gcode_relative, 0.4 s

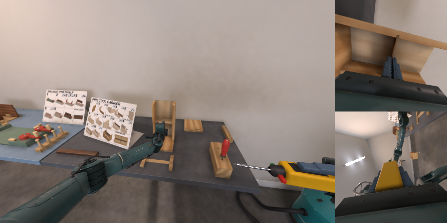R 377 -265 301, 1 100 0, 0 0 -100, 42. L 777 182 150, 100 5 0, 0 0 100, 3. Base. Head 11 26. Camera 120 18 569, 88 18 -44, 20 -98 0

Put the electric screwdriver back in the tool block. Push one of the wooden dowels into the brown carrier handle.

T1 G91 G1 X0.0 Y0.0 Z0.0 A0.0 B0.0 C0.0 S32.0
T2 G91 G1 X-0.6 Y-0.2 Z-0.1 A0.0 B0.0 C0.0 S19.7
